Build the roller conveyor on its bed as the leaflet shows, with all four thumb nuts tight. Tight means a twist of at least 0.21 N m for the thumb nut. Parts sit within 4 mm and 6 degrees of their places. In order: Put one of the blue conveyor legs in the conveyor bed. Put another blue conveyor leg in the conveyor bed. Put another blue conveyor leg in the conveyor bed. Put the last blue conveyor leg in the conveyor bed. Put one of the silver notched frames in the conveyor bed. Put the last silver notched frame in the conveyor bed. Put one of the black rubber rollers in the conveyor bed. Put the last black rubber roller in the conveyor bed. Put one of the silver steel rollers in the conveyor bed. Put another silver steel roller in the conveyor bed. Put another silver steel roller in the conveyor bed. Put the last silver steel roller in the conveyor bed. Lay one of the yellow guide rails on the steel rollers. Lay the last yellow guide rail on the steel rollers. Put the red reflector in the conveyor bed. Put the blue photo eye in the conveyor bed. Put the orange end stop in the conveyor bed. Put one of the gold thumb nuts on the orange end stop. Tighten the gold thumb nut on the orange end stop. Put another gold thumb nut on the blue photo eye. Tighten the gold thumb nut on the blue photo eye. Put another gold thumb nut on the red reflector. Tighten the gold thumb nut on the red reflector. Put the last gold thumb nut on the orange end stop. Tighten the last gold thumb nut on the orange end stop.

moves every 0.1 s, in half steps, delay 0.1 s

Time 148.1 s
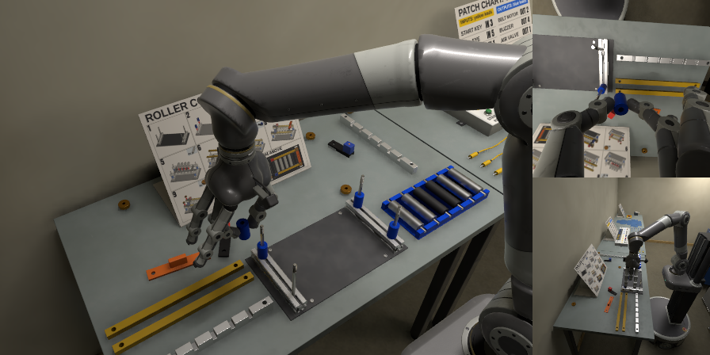C543 R487656387502600499417501445018t500477674i530608670m500519678r470595677e577563355

R497500490 B500500496
R496500492500498500500 B500500496
R495500493 B500500497
R497500495500498500500 B500500498
R498500493
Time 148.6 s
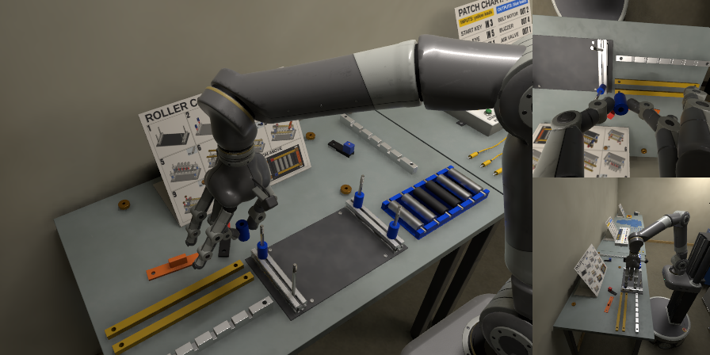C543 R486656386502600499417501445018t500477674i530608670m500519678r470595677e577563356

R499500494500498500500
hold
R498498499
hold
hold
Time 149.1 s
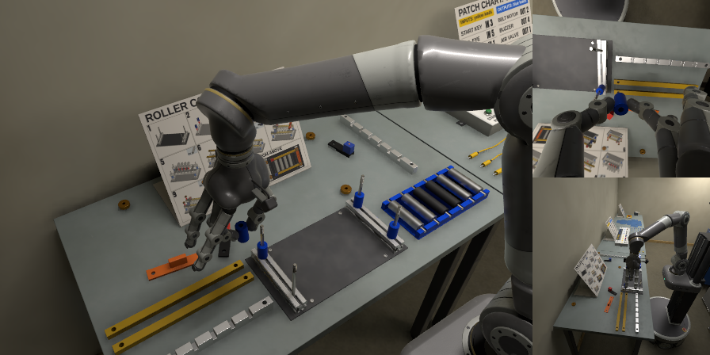C543 R486656385502600499417501444018t500477674i530608670m500519678r470595677e577563356

hold
R522506492500500503500
R544510483499500504500
R554510479499500504500
R552512482501500506500
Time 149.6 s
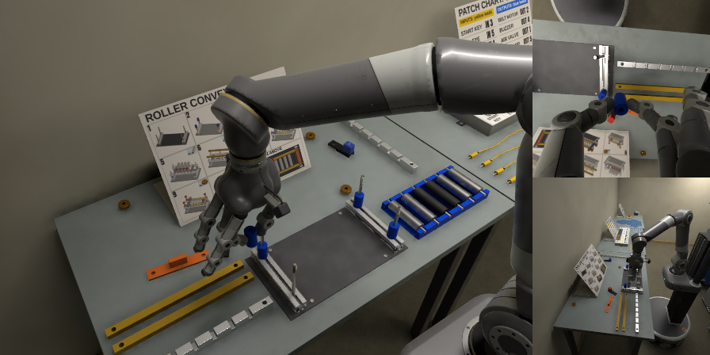C543 R494658382499600499417499444018t500477674i530608670m500519678r470595677e583561349

R549514483501500506500
R550512481499500504500
R550514481499500504500
R546514483499500504500
R533510487
